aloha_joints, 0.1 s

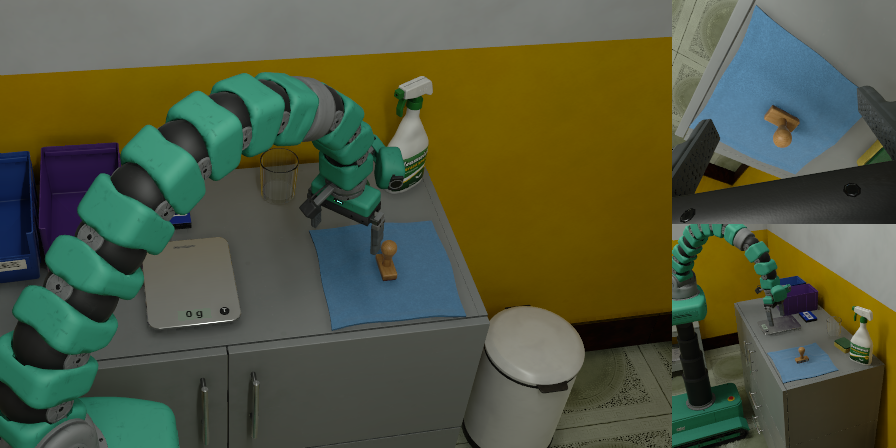R joints 51 15 2 18 -2 18 -10, 419 -517 196, 9 -10 -99, 68 73 -1, 110. Torso joints 399. Camera -770 -154 1394, 70 -20 -69, -21 -98 8
[0.895, 0.269, 0.033, 0.313, -0.039, 0.318, -0.176, 1.00, 0.399]

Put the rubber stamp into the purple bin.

[0.906, 0.301, 0.020, 0.296, -0.026, 0.292, -0.054, 1.00, 0.399]
